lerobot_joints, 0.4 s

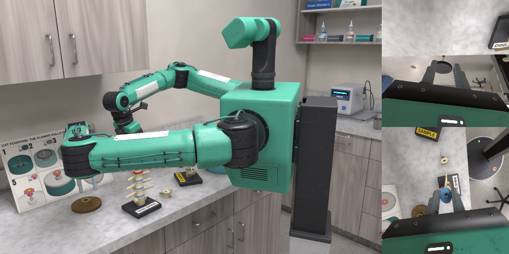R joints 105 4 -100 87 110 -102 14, 518 34 257, -13 -32 -94, -92 40 0, 26. L joints 87 27 -93 77 92 -111 -172, 623 205 155, -34 31 -89, -67 -74 0, 38. Torso joints 761. Base. Camera -117 1036 679, 36 -89 -28, -93 -37 -3
{"right_j1.pos": 105.2, "right_j2.pos": 4.1, "right_j3.pos": -100.4, "right_j4.pos": 86.9, "right_j5.pos": 110.0, "right_j6.pos": -101.6, "right_j7.pos": 13.8, "right_grip.pos": 23, "left_j1.pos": 86.7, "left_j2.pos": 26.6, "left_j3.pos": -93.3, "left_j4.pos": 76.7, "left_j5.pos": 91.8, "left_j6.pos": -111.4, "left_j7.pos": -171.5, "left_grip.pos": 34, "t1.pos": 761.0, "forward.pos": 0.0, "left.pos": 0.0, "turn_left.pos": 0.0}

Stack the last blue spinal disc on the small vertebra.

{"right_j1.pos": 105.0, "right_j2.pos": 4.2, "right_j3.pos": -100.5, "right_j4.pos": 87.1, "right_j5.pos": 109.9, "right_j6.pos": -101.4, "right_j7.pos": 13.9, "right_grip.pos": 17, "left_j1.pos": 86.7, "left_j2.pos": 26.6, "left_j3.pos": -93.3, "left_j4.pos": 76.7, "left_j5.pos": 91.8, "left_j6.pos": -111.4, "left_j7.pos": -171.5, "left_grip.pos": 34, "t1.pos": 761.0, "forward.pos": 0.0, "left.pos": -0.1, "turn_left.pos": 0.0}
